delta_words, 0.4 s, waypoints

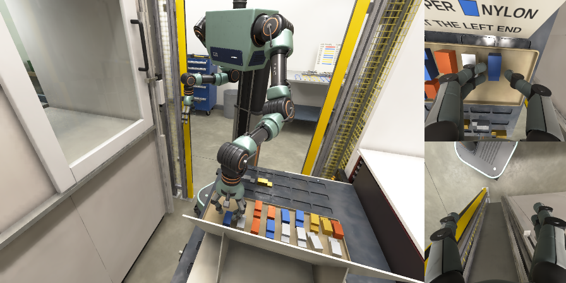R -137 505 1162, 0 100 0, -33 0 -94, 126, tips 0 -75 146, 12 74 147, -12 74 147. L 64 555 459, 0 100 0, -96 -1 28, 31, tips 0 25 146, 12 -23 146, -12 -24 146. Base. Camera 620, 1 51 86, 100 -2 0

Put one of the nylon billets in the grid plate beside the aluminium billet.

R left 1t500500500i500500500m500500500 L left 3 down 21 tipaway 0 open 1t500500500i500500500m500500500 B500500500
